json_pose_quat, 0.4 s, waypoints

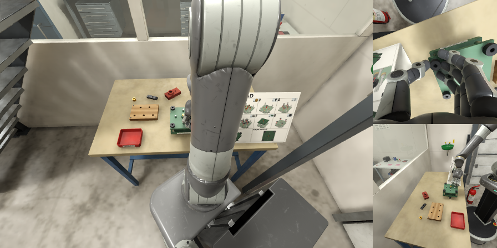R 352 -206 124, 0 0 -100, 81 58 0, 23, tips 0 -23 175, 30 15 176, 0 23 178, -30 15 176. Base. Head -36 55. Camera -2 114 794, 46 -34 -82, -59 -81 0
{"arm": {"position": [0.352, -0.206, 0.124], "rotation": [0.001, 0.456, 0.890, -0.001], "gripper": 0.023, "thumb": [0.000, -0.023, 0.175], "index": [0.030, 0.015, 0.176], "middle": [0.000, 0.023, 0.178], "ring": [-0.030, 0.015, 0.176]}, "base": [0.000, 0.000, 0.000], "head": [-0.629, 0.960]}

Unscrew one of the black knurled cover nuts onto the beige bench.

{"arm": {"position": [0.352, -0.204, 0.124], "rotation": [0.002, 0.072, 0.997, 0.000], "gripper": 0.008, "thumb": [0.000, -0.013, 0.172], "index": [0.030, 0.014, 0.176], "middle": [0.000, 0.013, 0.175], "ring": [-0.030, 0.014, 0.176]}}
